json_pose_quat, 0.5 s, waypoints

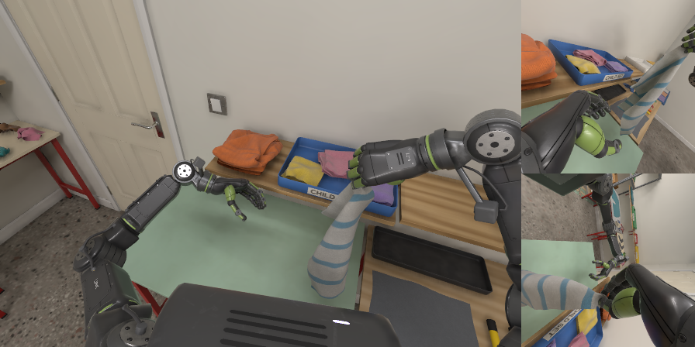R 462 -44 559, 50 29 -82, -51 86 -1, 0, tips 20 39 124, 21 56 126, 4 49 126, -12 47 121, -27 49 109. L 460 205 357, -41 -78 -48, -89 46 0, 55, tips 15 -12 125, 21 -82 125, 4 -81 125, -12 -82 121, -27 -84 109. Base. Camera 29 4 923, 69 28 -67, 38 -93 0
{"right": {"position": [0.462, -0.044, 0.559], "rotation": [0.293, -0.250, 0.920, 0.076], "gripper": 0.000, "thumb": [0.020, 0.039, 0.124], "index": [0.021, 0.056, 0.126], "middle": [0.004, 0.049, 0.126], "ring": [-0.012, 0.047, 0.121], "little": [-0.027, 0.049, 0.109]}, "left": {"position": [0.460, 0.205, 0.357], "rotation": [0.436, 0.446, -0.736, 0.265], "gripper": 0.055, "thumb": [0.015, -0.012, 0.125], "index": [0.021, -0.082, 0.125], "middle": [0.004, -0.081, 0.125], "ring": [-0.012, -0.082, 0.121], "little": [-0.027, -0.084, 0.109]}, "base": [0.000, 0.000, 0.000]}

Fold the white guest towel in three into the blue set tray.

{"right": {"position": [0.452, -0.051, 0.584], "rotation": [0.286, -0.309, 0.902, 0.095], "thumb": [0.017, 0.060, 0.115], "index": [0.020, 0.042, 0.121], "middle": [0.004, 0.042, 0.122], "little": [-0.028, 0.049, 0.109]}, "left": {"position": [0.470, 0.183, 0.393], "rotation": [0.463, 0.416, -0.737, 0.262], "thumb": [0.015, -0.012, 0.124], "ring": [-0.012, -0.081, 0.122]}}
